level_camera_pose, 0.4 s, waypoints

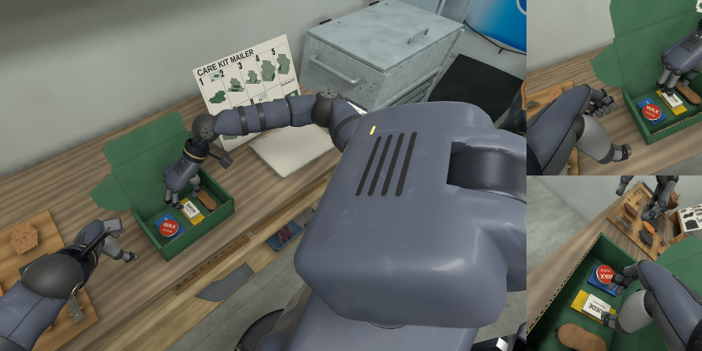R -190 671 453, -1 100 0, -73 -1 -68, 36, tips 14 21 124, 24 71 125, 6 71 125, -10 43 56, -22 42 51. L -286 597 280, 31 91 26, 66 -1 -75, 62, tips 15 -8 124, 21 -85 126, 4 -85 125, -13 -86 121, -28 -88 109. Base. Camera 1578, 3 78 63, 100 -4 0
R452668363499600500427499432036t500500500i500500500m500500500r500500500l500500500 L429649320531591526566499425062t500500500i500500500m500500500r500500500l500500500 B500500500

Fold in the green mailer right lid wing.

R456659365499600495417496444045t501495500i500505500m500506500r500497508l501497506 L429649320531591526566499425063
